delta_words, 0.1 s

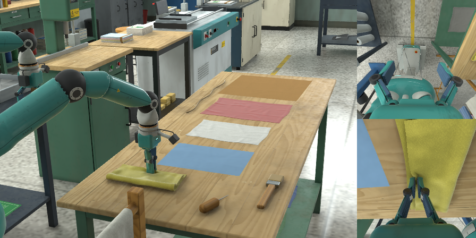R -108 708 1541, 1 100 3, -42 3 -91, 4. L -522 538 1699, 0 100 0, 93 0 -37, 96. Camera 730, -1 33 94, 100 3 0

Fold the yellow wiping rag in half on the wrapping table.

R left 4 up 5 near 8 tipaway 6 tipright 2 open 2 L right 0 tipaway 0
